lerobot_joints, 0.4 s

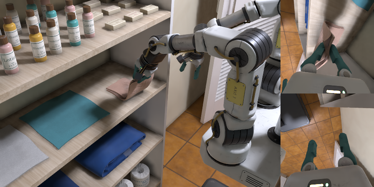R joints -79 -14 -58 129 -21 50 122, 372 -101 925, 19 0 -98, 98 1 19, 56. L joints -43 -10 -35 122 -16 37 108, 453 154 990, 50 0 -87, 87 2 50, 5. Torso joints 530. Camera -123 859 1566, 51 -64 -58, -78 -62 0
{"right_j1.pos": -78.7, "right_j2.pos": -13.9, "right_j3.pos": -58.1, "right_j4.pos": 129.1, "right_j5.pos": -20.7, "right_j6.pos": 49.7, "right_j7.pos": 122.3, "right_grip.pos": 78, "left_j1.pos": -43.0, "left_j2.pos": -10.0, "left_j3.pos": -35.1, "left_j4.pos": 121.7, "left_j5.pos": -15.6, "left_j6.pos": 37.4, "left_j7.pos": 107.8, "left_grip.pos": 6, "t1.pos": 530.3}

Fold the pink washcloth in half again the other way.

{"right_j1.pos": -78.7, "right_j2.pos": -13.9, "right_j3.pos": -58.1, "right_j4.pos": 129.1, "right_j5.pos": -20.7, "right_j6.pos": 49.7, "right_j7.pos": 122.3, "right_grip.pos": 78, "left_j1.pos": -41.4, "left_j2.pos": 7.0, "left_j3.pos": -37.3, "left_j4.pos": 111.8, "left_j5.pos": -2.0, "left_j6.pos": 31.3, "left_j7.pos": 101.0, "left_grip.pos": 0, "t1.pos": 530.3}
